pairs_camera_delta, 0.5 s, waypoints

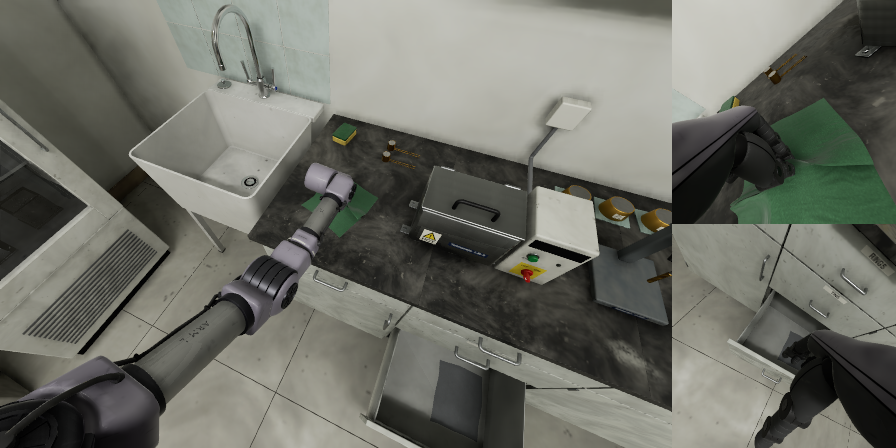R 223 629 562, -21 80 56, 44 -43 79, 96, tips 15 -12 123, 26 105 124, 5 106 125, -16 106 122, -40 102 103. L 23 -88 906, 1 54 84, -47 75 -47, 0, tips 14 -37 124, 21 -49 125, 5 -47 124, -12 -42 57, -27 -39 52. Base. Head 29 57. Camera 1550, 0 -54 -84

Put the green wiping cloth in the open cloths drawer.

R: position x=+0 y=+1 z=+0 | L: position x=-1 y=-33 z=-55 rotation rx=+0.2 ry=-1.0 rz=+0.9 thumb thumb_x=+7 thumb_y=-41 thumb_z=-24 index index_x=-2 index_y=+24 index_z=-13 middle middle_x=+0 middle_y=+20 middle_z=-13 ring ring_x=+0 ring_y=-1 ring_z=-1 little little_x=+0 little_y=-1 little_z=-1
